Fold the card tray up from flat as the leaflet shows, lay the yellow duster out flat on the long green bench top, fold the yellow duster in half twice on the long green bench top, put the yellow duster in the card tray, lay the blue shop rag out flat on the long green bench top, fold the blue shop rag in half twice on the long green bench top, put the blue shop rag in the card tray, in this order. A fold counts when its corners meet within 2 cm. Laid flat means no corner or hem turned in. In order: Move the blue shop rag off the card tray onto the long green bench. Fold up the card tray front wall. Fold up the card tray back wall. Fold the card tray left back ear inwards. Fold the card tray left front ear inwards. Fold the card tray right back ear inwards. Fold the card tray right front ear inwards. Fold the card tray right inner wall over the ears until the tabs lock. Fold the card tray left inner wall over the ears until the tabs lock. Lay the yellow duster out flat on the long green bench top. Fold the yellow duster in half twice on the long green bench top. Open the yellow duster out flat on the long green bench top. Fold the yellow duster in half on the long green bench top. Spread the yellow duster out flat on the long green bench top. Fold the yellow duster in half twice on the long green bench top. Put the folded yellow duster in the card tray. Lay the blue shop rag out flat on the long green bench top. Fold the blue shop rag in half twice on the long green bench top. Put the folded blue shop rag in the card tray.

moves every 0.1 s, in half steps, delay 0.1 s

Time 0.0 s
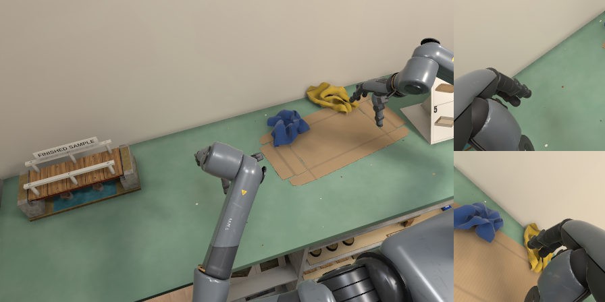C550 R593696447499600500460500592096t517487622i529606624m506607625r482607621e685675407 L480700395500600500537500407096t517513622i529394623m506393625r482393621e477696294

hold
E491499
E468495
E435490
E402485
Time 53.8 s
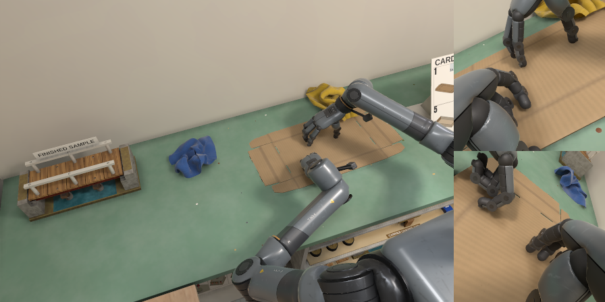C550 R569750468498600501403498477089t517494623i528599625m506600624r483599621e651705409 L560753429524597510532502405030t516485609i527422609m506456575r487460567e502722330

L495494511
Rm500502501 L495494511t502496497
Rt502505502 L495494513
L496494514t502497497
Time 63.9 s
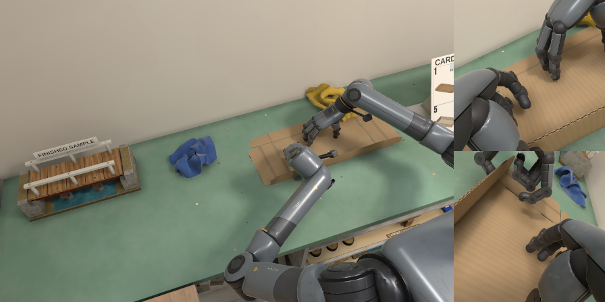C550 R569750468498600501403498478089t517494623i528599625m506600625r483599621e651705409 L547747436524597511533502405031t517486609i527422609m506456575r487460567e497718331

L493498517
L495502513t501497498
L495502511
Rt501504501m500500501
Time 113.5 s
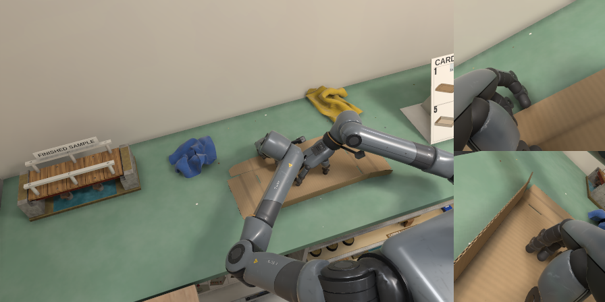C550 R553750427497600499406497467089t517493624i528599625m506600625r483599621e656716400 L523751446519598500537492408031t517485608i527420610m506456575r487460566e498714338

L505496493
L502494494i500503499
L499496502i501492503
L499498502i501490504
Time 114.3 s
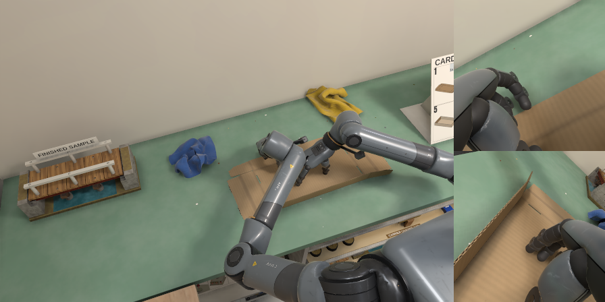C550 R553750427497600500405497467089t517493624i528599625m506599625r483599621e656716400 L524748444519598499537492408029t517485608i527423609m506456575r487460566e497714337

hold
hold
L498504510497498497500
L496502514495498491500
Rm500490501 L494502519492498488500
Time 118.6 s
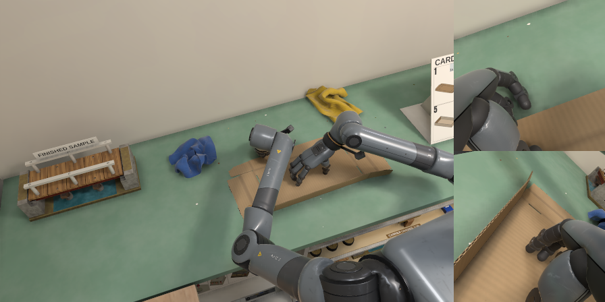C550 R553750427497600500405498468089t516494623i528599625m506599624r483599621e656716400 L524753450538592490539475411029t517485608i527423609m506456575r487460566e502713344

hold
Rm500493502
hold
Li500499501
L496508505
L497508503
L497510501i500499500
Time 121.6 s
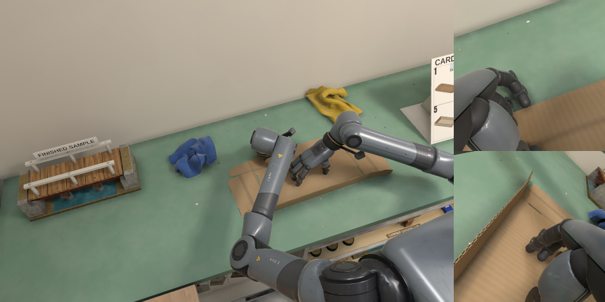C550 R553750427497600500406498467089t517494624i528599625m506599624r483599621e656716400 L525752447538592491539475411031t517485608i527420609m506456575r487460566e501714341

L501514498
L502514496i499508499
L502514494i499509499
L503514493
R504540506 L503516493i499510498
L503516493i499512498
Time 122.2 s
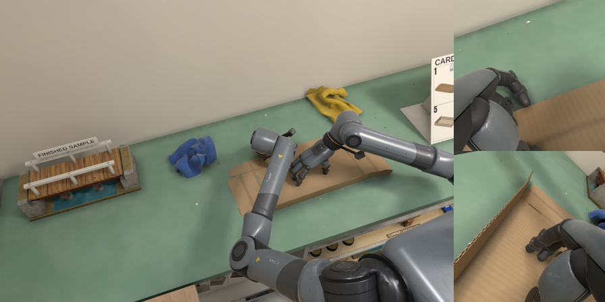C550 R553750427497600500406498467089t517494624i528599625m506599624r483599621e656716400 L525752446538592491539475411031t517485608i527419610m506456575r487460566e501714341

Rm500496502 L503516493i499513497
Rt500514502 Li499514497
hold
Rt499514502 Li499515496
Li499516496
Li499517495
hold
L505516493i498518495
L498504504500500500500i498518495
L501506498498500499500i498519495
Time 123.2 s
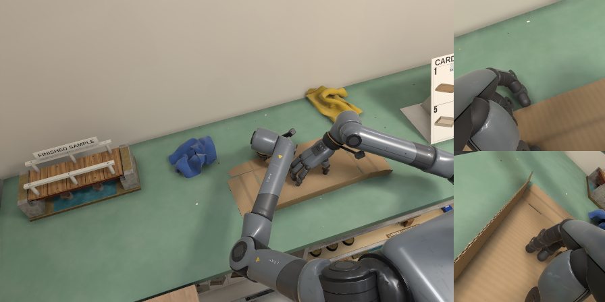C550 R553750427498600500406498467089t517494624i528599625m506599625r483599621e656716400 L525752446538592491539475411031t517485608i527419609m506456575r487460566e500715341

L505510489494500498500i498517494
L505510487
L506506490i499517494
R504538506 L508504492
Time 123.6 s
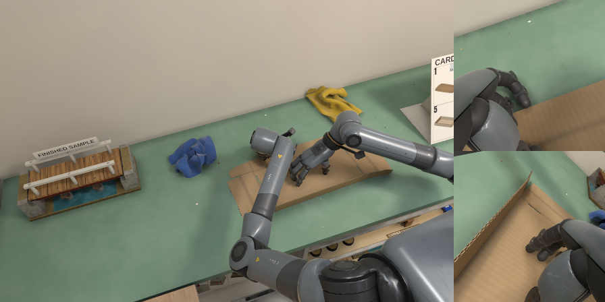C550 R553750426498600500406498467089t517494624i528599625m506599625r483599621e656716400 L525752446539592491539475412031t517485608i527420610m506456575r487460566e500714341

L508502492i498519493
Rt498513502 L508502492
L508502492
Rt497513502 L507504494i498519493
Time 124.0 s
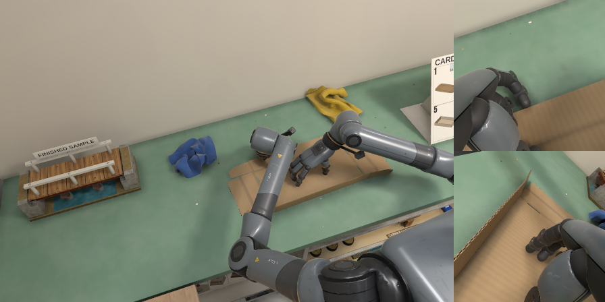C550 R553750426498600499406498467089t518494624i528599625m506599625r483599621e656716400 L525751446539592491540475412030t517485608i527421609m506456575r487460566e500714340

L507506494
Rt496514502 Li498519493
hold
hold
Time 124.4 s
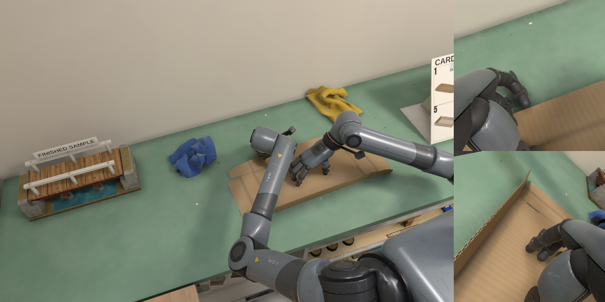C550 R553750426497600499406497467089t518493624i528599625m506599625r483599621e656716400 L524750446539592491540475412030t517485608i527422609m506456575r487460566e500714340

L507506494i498519493
Rm500497502 L508502492
Rt495514502 L508500492
L508502490
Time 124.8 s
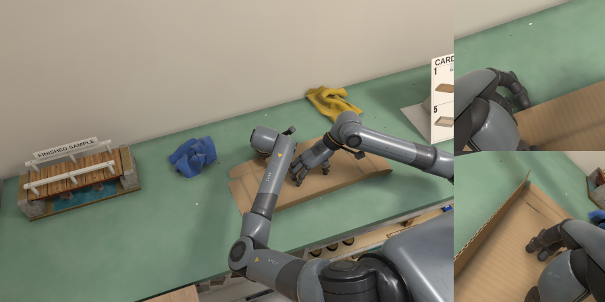C550 R553750426497600499406497467089t518493624i528599625m506599625r483599621e656716400 L525749446539592491540475412030t517485608i527422608m506456575r487460566e500714340

Rt495513501 L508502490
L508504490i498518495
Rm500496501 Li499516496
Li499513498
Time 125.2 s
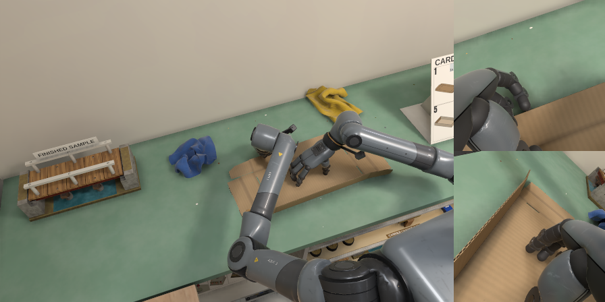C550 R553750426497600500405497468089t517494624i528599625m506600625r483599621e656716400 L525747445539592492540475412027t517485608i526427606m506456575r487460566e499714340

Li499509500
Li499505502
Rt495513502 Li500502504
Li500499505
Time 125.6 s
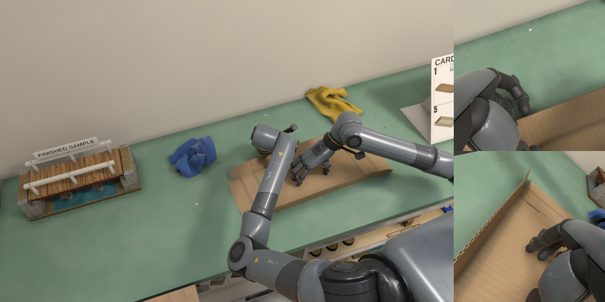C550 R553750426498600500405498468089t517494623i528599625m506600624r483599621e656716400 L525746445539592492539475411024t517485608i526434604m506456575r487460566e499713340

Li500497505
Li500498504
Li500500503
hold
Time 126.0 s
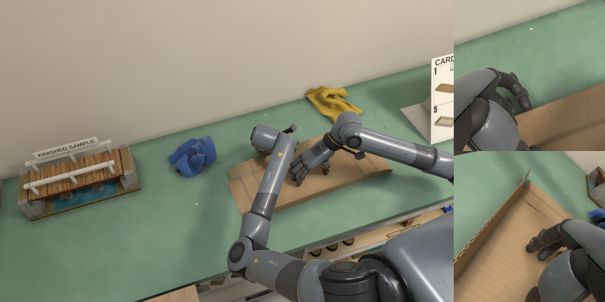C550 R553750426498600500405498468089t517494624i528599625m506599624r483599621e656717400 L525746445538592492540475412029t517485608i527423610m506456575r487460566e499714340

Li499506500
Li499508498
L507512499i499509497
Rm500496502 L509508499i499510497
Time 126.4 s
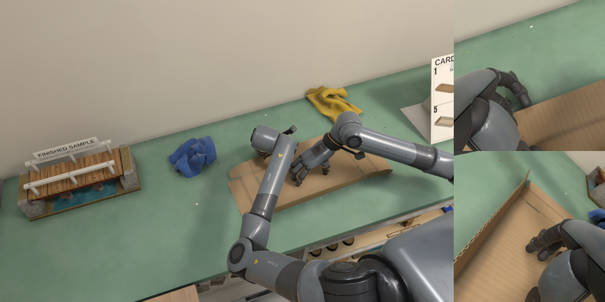C550 R553750426498600500405498468089t517493624i528599625m506599624r483599621e656717400 L525747444538592491540475412031t517485608i527419612m506456575r487460566e499714340

L510506498i499511497
L509504495i499511497
L507504494i499511497
L507506494i499511497
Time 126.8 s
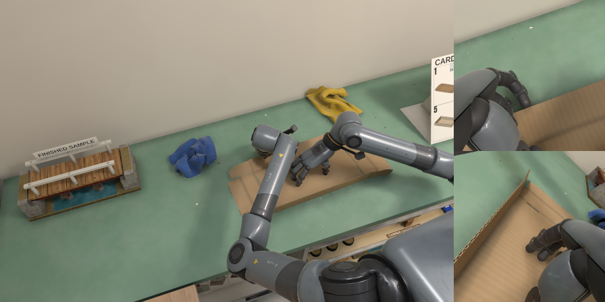C550 R553750426498600500405498468089t517494624i528599625m506599624r483599621e656717400 L525746444538592492540475412031t517485608i527420610m506456575r487460566e499714340

L507508494
Li499510498
Li499509499
hold
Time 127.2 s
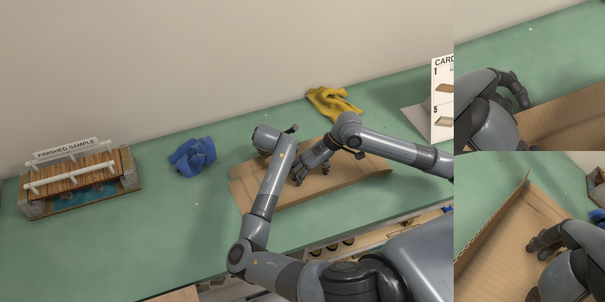C550 R553750426498600500405498468089t517494624i528599625m506600625r483599621e656717400 L526744443538592491540475412029t517485608i527423608m506456575r487460566e499714339

Li499508500
hold
Rt495512501
Li499507501
hold
L505514498
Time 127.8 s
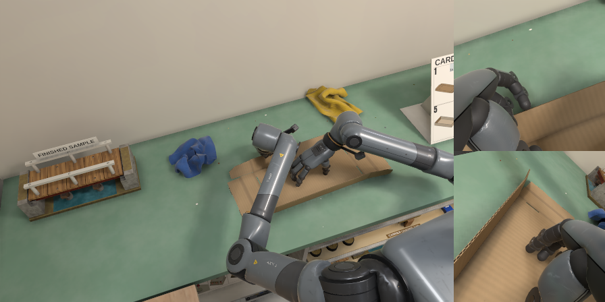C550 R553750426498600500405498468089t517494623i528599625m506600625r483599621e656717400 L526744443538592492540475412029t517485608i527424608m506456575r487460566e499714339

L507514494i499507500
Rm500495502 L508514492
L508514490
Rt495513502 L508514490
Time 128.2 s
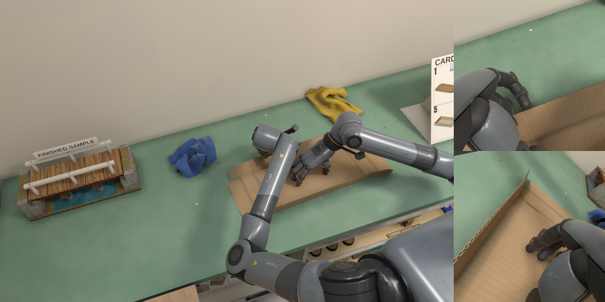C550 R553750426498600500405498468089t517493623i528599625m506599625r483599621e656717400 L526743442538592492540476412030t517485608i527423609m506456575r487460566e498714339

L508516490
L508516490
Li499507500
hold
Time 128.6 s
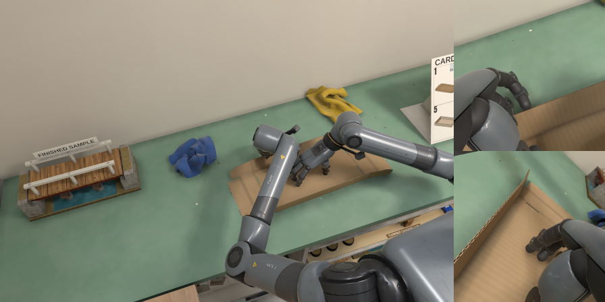C550 R553750426497600500405497468089t517494624i528599625m506599625r483599621e656717400 L526742441538592492540476411029t517485608i527423609m506456575r487460566e498714338

hold
Rm500495501 Li500504501
hold
hold
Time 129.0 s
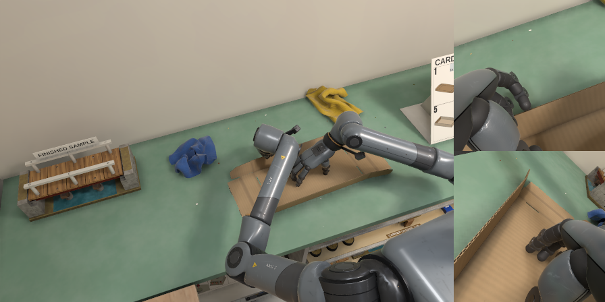C550 R553750426497600500405498468089t517494624i528599625m506599625r483599621e656717400 L527742441538592492540476411028t517485608i527425608m506456575r487460566e498714338

L504520495i500503502
L506518492i500502502
L506516490
L506516490
L506518492i500502502
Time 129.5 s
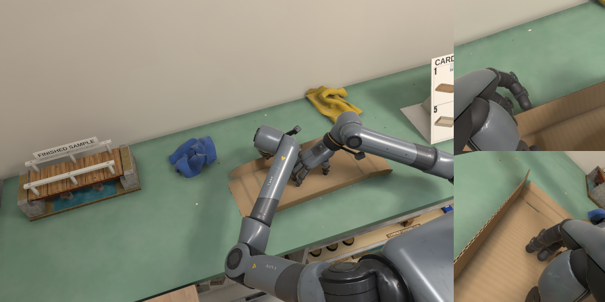C550 R553750426498600500405498468089t516494624i528599625m506599624r483599621e656717400 L527742440538592492540476411029t517485608i527424609m506456575r487460566e497715337

Rt496512501 L506518492
R503540508
Li500501502
hold
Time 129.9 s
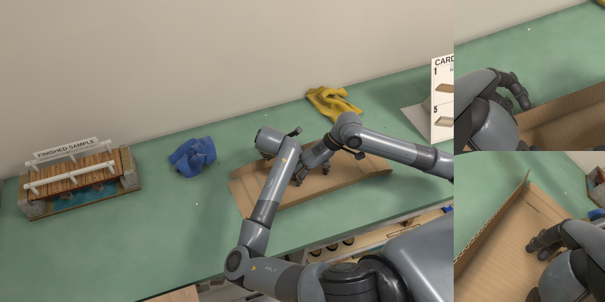C550 R553750426498600500405498468089t516493623i528599625m506599624r483599621e656717400 L528741438538592492539476411029t517485608i527424609m506456575r487460566e497715336

hold
Li500500502
Rt496513502 Li500499502
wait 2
Li500499502
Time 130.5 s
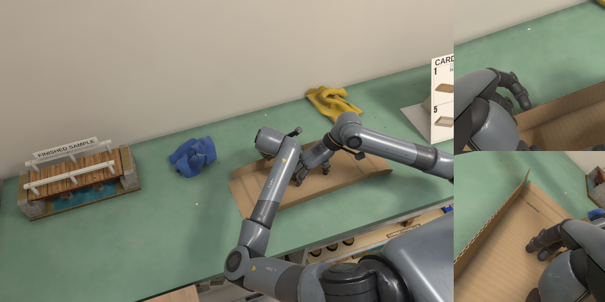C550 R553750426498600500405498468089t516493623i528599625m506599624r483599621e656717400 L528741438538592492539476411029t517485608i527424609m506456575r487460566e497715336

Li500499502
L504518502i500498502
Rt496514502 L504512502
L500508506
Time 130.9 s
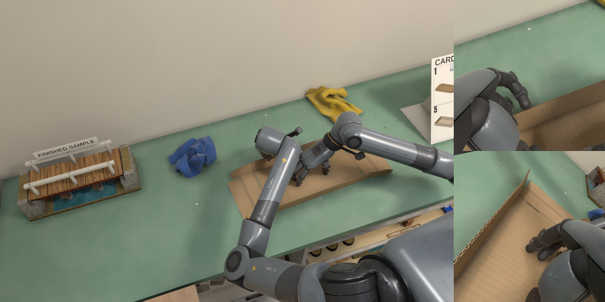C550 R553750426498600500405498468089t516493623i528599625m506599624r483599621e656717400 L528741438538592492540476411030t517485608i527422609m506456575r487460566e497715336

Rm500496502 L492506514
Rt497514502 L488500519i500501500
Li500501499
Rm500495502
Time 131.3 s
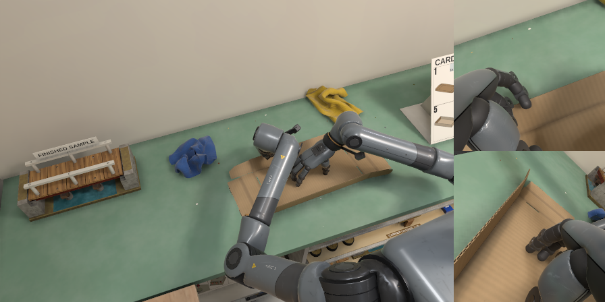C550 R553750426498600500405498468089t517494624i528599625m506600624r483599621e656717400 L527740439539592490539474412030t517485608i527422610m506456575r487460566e497714337

Li500501499
Rt497513502
hold
L497508507
L496510509
Rt497512502
hold
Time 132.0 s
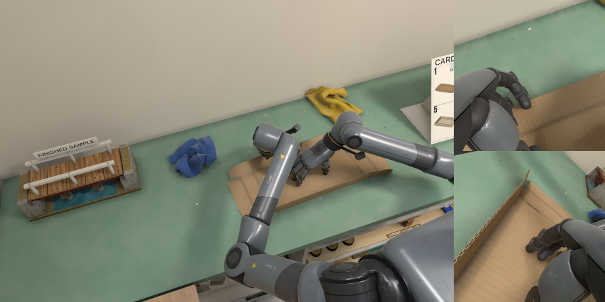C550 R553750426497600500405498468088t517494624i528599625m506600625r483599621e656717400 L527741439539592490539474412029t517485608i527423609m506456575r487460566e497714337

Rt497512501
Rt497511501
L494506508
L491506511498502504500
R503540508 L486508514499504508500
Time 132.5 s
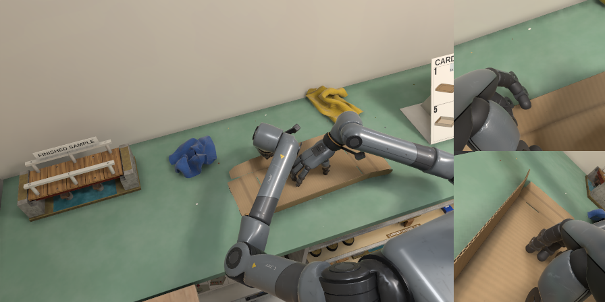C550 R553750426497600500405498468089t517494623i528599625m506599625r483599621e656717400 L526741439539592490539474412029t517485608i527423609m506456575r487460566e497714337

L480508516498506510500
L475506518499506513500
L473506517498508516500
L475508518498508516500
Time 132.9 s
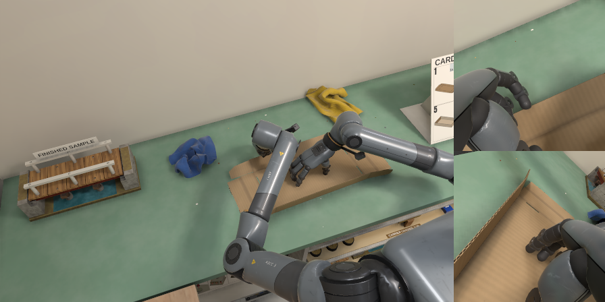C550 R553750426497600500405497468089t517493623i528599625m506599625r483599621e656717400 L523741441531594488537477410029t517485608i527423609m506456575r487460566e497712339

Rt497512502 L475508518498506514500
L473510517498506514500
L473510517498508516500
Rm500495501 L476512516498508514500
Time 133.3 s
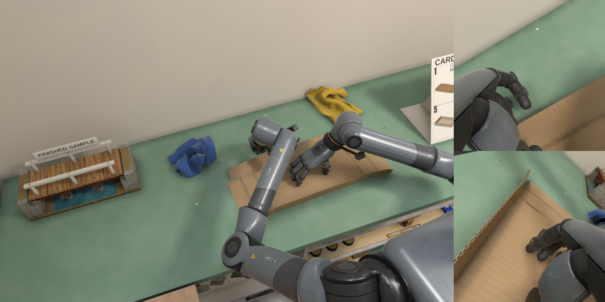C550 R553750426497600500405497468089t517494623i528599625m506599625r483599621e656717400 L518742443519597486535480409029t517485608i527423609m506456575r487460566e496709342

L484522513499504508500
L492534508
L498540506499500502500
L499536502
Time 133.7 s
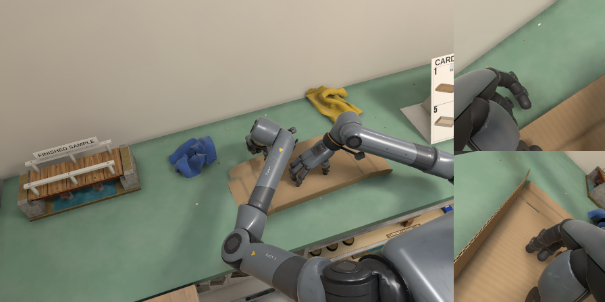C550 R553750426498600500405498468089t517493624i528599625m506599624r483599621e656717400 L514745444512598485533482408029t517485608i527423609m506456575r487460566e496708343

L502528494
L505518489
L502510490
L502508494
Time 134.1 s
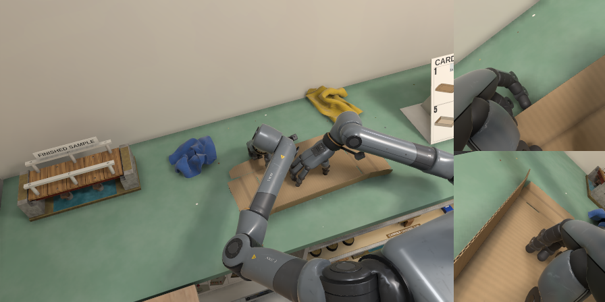C550 R553750426498600500405498468089t517493624i528599625m506599624r483599621e656717400 L515750442511598485533482407029t517485608i527423609m506456575r487460566e496711340

L500508500m500501500
hold
Rm500496502
hold
L498506506
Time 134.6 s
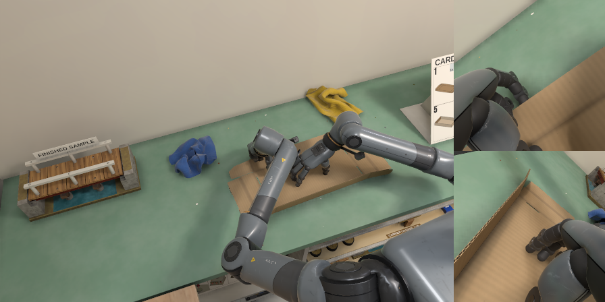C550 R553750426498600500405498468089t517493624i528599625m506599624r483599621e656717400 L516750440511598485533482407029t517485608i527423609m506456575r487460566e496711339

L499504502
L500500500
L502498496i500500499
L503496493i500501499
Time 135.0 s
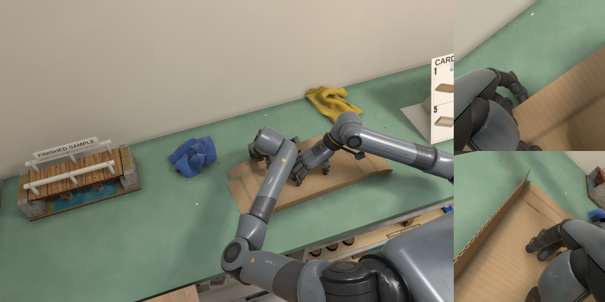C550 R553750426498600500405498468089t517494624i528599625m506599624r483599621e656717400 L516749439511598485533482407030t517485608i527422609m506456575r487460566e496711338

L503496493e489496491
L504496491
L504496491i500503499
L505496489
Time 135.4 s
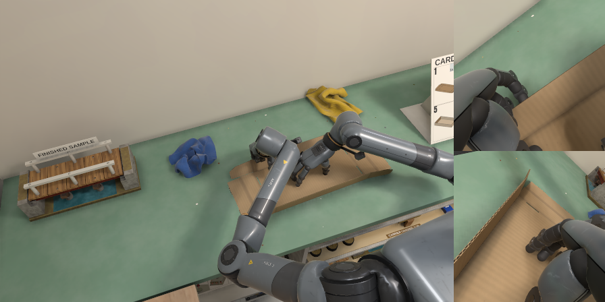C550 R553750426498600500405498468089t517494624i528599625m506599624r483599621e656717400 L517746437511598485534482407030t517485608i527420609m506457575r487460566e494711337

L505498489i500504499m500499500
L505500489i500505499
L505500489
L505502487i499506499
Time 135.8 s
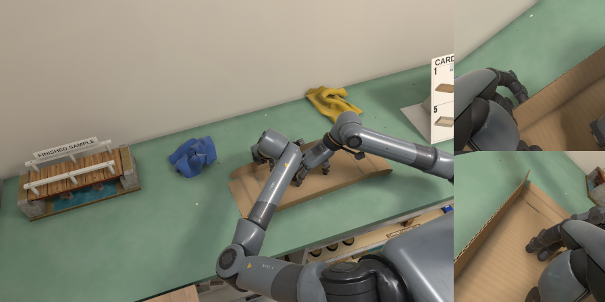C550 R553750426498600500405498468089t517494624i528599625m506599624r483599621e656717400 L518745433511598485534482408031t517485608i527420609m506456575r487460566e493711334

L505504487
L505506487i499507499
Rt497512501 L505508487
L504510486
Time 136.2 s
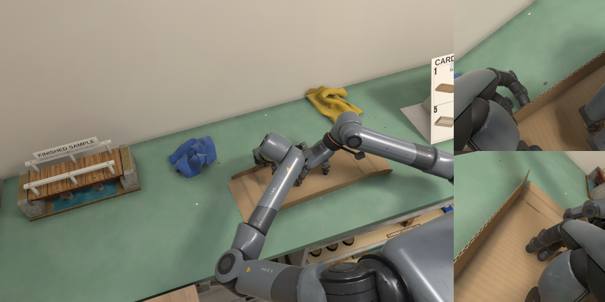C550 R553750426498600500405498468089t517494624i528599625m506599624r483599621e656717400 L520745430511598485534482408031t517485608i527420609m506456575r487460566e492712332

L504512486i499508499
L505514489
Rt497512502 L505518489i499507498
L504520491
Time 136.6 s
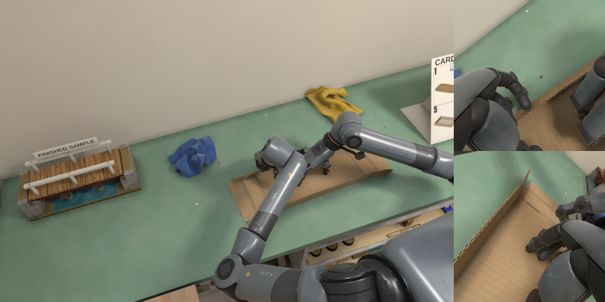C550 R553750426497600500405498468089t517493623i528599625m506599625r483599621e656717400 L521746426511598486534483407029t517485608i527424609m506456575r487460566e491713329

L502518496
L501516498
Rt497513502 Li500504500
Li500503500
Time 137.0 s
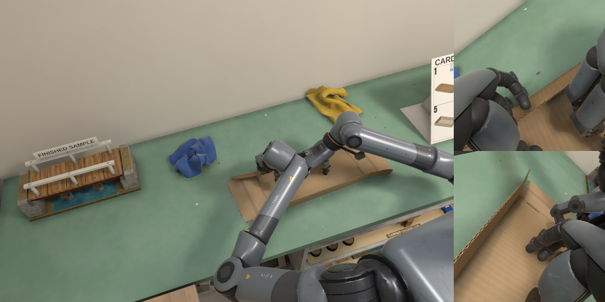C550 R553750426498600500405498468089t517494623i528599625m506599625r483599621e656717400 L521747425511598486534483407029t517485608i527424608m506456575r487460566e491714327

L500514500i500503501
hold
L500514500496502498500
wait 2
Li500503501
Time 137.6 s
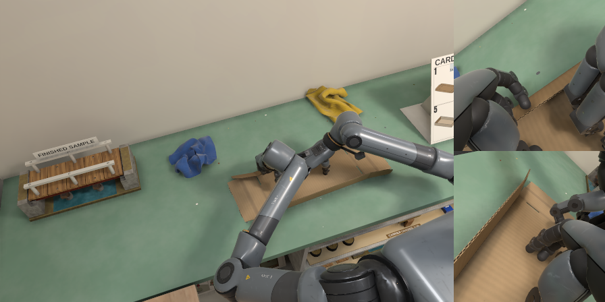C550 R553750426498600500405498468089t517494624i528599625m506599625r483599621e656717400 L521747425511598486533483407029t517485608i527423609m506456575r487460566e491714327

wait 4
Rt497512502 L500518500
L501520498
L501522498i500503501
L502524496
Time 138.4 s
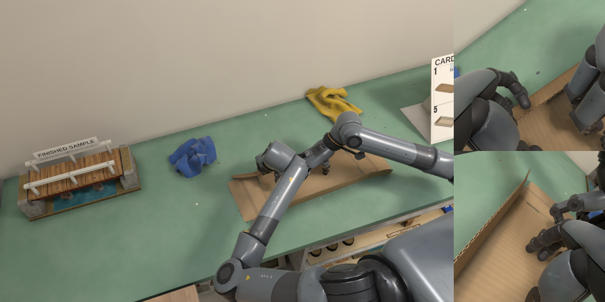C550 R553750426498600500405498468089t517494624i528599625m506599625r483599621e656717400 L522747425511598487533484407030t517485608i527423609m506456575r487460566e491714327

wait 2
Li500504502
hold
Rt497511501
hold
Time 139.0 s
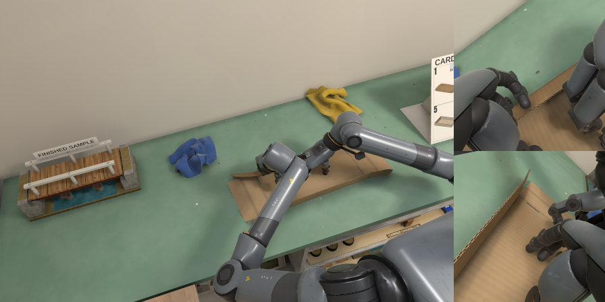C550 R553750426498600500405498468089t517494624i528599625m506599625r483599621e656717400 L522747424511599487534484407030t517485608i527422609m506456575r487460566e491714326

hold
hold
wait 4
L498518504
Rt497512502 L497512507
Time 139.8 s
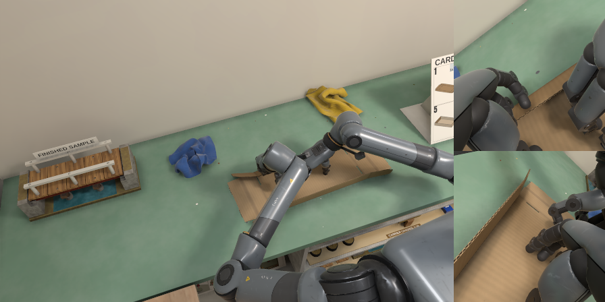C550 R553750426498600500405498468089t517494623i528599625m506599625r483599621e656717400 L522747424511599487534484407030t517485608i527422609m506456575r487460566e491714326

L496506514
L494500519
Rm500495502 L492496525
L488496530
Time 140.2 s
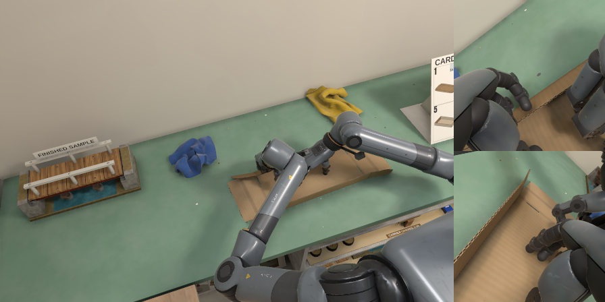C550 R553750426497600500405498468089t517494623i528599625m506599625r483599621e656717400 L521746426511598486533483407028t517485608i526426610m506456575r487460566e491714328

L487500531i500499500
L487504531i500498500
L489508532
L489510532i500498499
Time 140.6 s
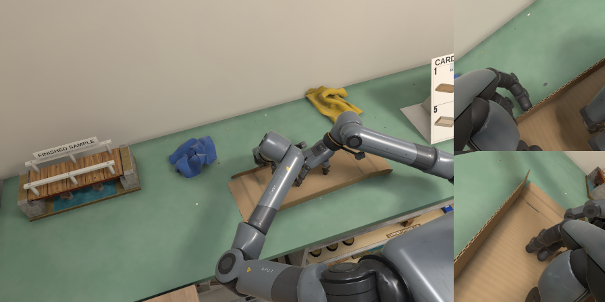C550 R553750426497600500405498468089t517494624i528599625m506599625r483599621e656717400 L519744431511598485533482407028t517485608i527425610m506456575r487460566e492712333

R503540508 L488510530
L487510527
L487498521
L488488514
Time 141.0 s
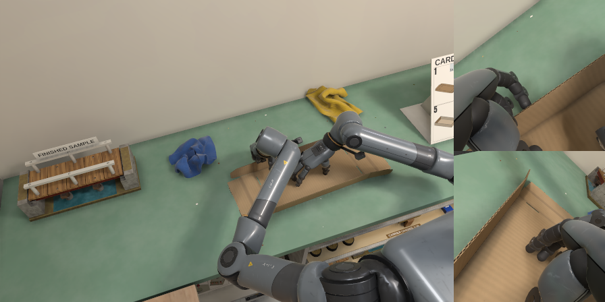C550 R553750426497600500405497468089t517494624i528599625m506599625r483599621e656717400 L517745436511598485533482407029t517485608i527423609m506456575r487460566e494711336

Rm500496501 L487482510
L488480508
L491482507
L491486507
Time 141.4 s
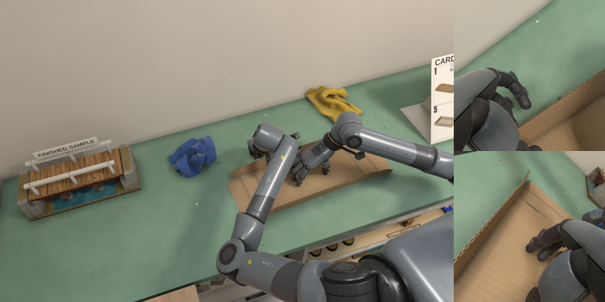C550 R553750426497600500405498468089t517494624i528599625m506599625r483599621e656717400 L515741437511598485533482407029t517485608i527423609m506456575r487460566e493709337

L492490508
L494494508
L497500507
L497504507
